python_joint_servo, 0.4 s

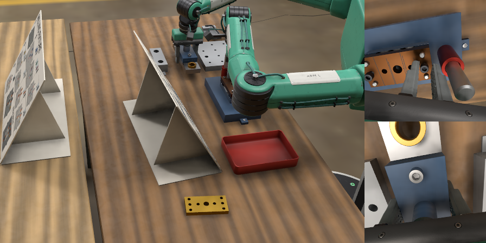R joints 91 26 -96 76 -88 85 -64, 701 -143 28, 0 0 -100, 92 39 1, 56. L joints 88 22 -83 105 90 -96 -94, 524 18 88, 0 0 -100, 6 -100 0, 19. Torso joints 525. Camera 508 1461 958, 9 -79 -61, -99 -16 5
right.servo_j([1.592, 0.459, -1.668, 1.322, -1.537, 1.480, -1.114])
right.gripper.move(0.056)
left.servo_j([1.543, 0.383, -1.447, 1.824, 1.567, -1.681, -1.643])
left.gripper.move(0.019)
torso.move(0.525)

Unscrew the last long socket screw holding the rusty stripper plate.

right.servo_j([1.600, 0.462, -1.664, 1.328, -1.533, 1.489, -1.111])
right.gripper.move(0.046)
left.servo_j([1.542, 0.384, -1.446, 1.832, 1.561, -1.683, -2.327])
left.gripper.move(0.000)
torso.move(0.526)
